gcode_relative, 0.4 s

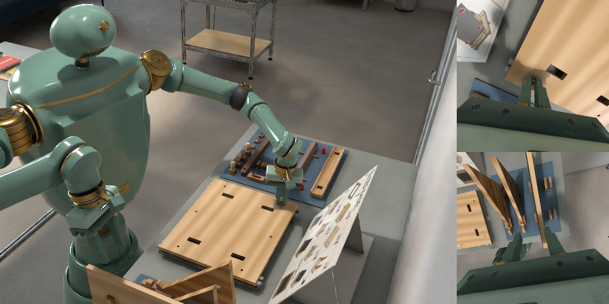R 472 -279 315, 26 5 -97, 27 -96 2, 45. L 496 353 49, -1 0 -100, -85 -52 1, 8. Base. Camera 1084 -680 1037, -51 65 -56, 78 63 2

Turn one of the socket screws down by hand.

T2 G91 G1 X-1.0 Y0.0 Z-0.1 A0.1 B-0.4 C-34.6 S5.9
